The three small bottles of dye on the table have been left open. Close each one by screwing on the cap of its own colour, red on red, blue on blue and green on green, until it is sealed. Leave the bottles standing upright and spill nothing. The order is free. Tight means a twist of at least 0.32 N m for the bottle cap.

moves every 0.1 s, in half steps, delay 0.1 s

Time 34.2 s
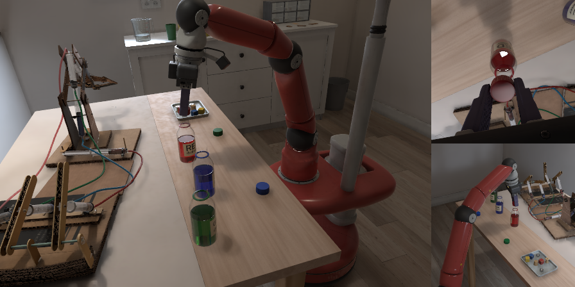C529 R475574433481598499506500400029e549553483

R501510498
R502508501
R502508501
R500506500
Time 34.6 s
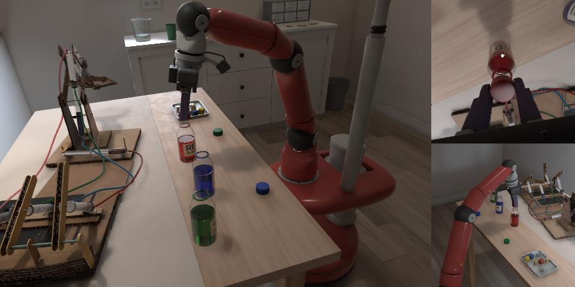C529 R475576432481598499506500400029e549553483

R497504501
R497504501
R499506502
R499506502501500494500
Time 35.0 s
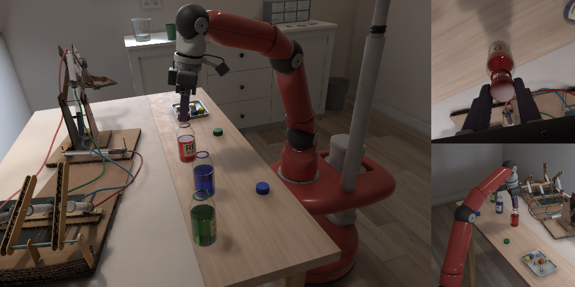C529 R475577432481598499506500400029e549553483

R499506502501500483500
R501504503500500476500
R501502503501500474500
R501498503502500481500
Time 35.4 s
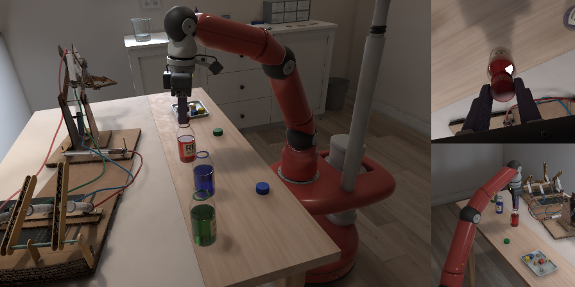C529 R474579432494600500506500400029e543556480

hold
hold
hold
R502500501
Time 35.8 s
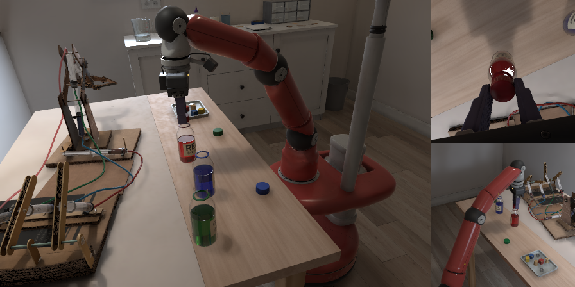C529 R474579432500600500506500400029e537560477

R501506503
R501512503498504499500
R499510502498532499500
R499510502500566500500
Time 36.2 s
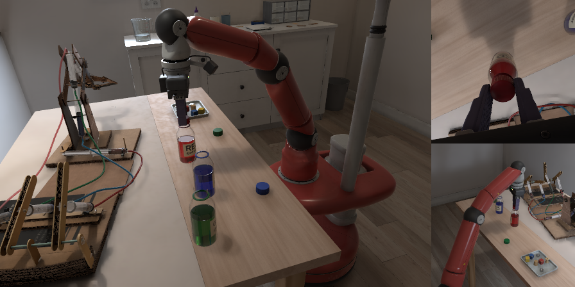C529 R474580432500600500502500400029e538559478

R499512502500594500500
R499514502500610500500e513500486
R499514502500616500500
R500516500500618500500
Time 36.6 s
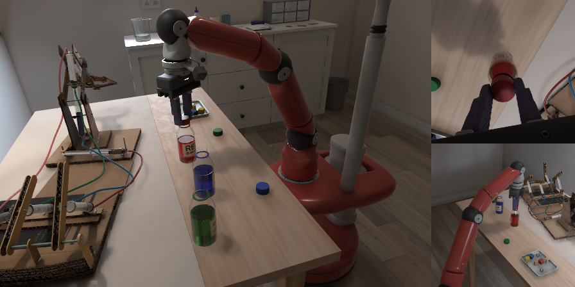C529 R475580432500600500435500424029e540559476

R499516502500620500500
R497516501501620498500
R498516499501618498500
R498516499500618500500e515502483
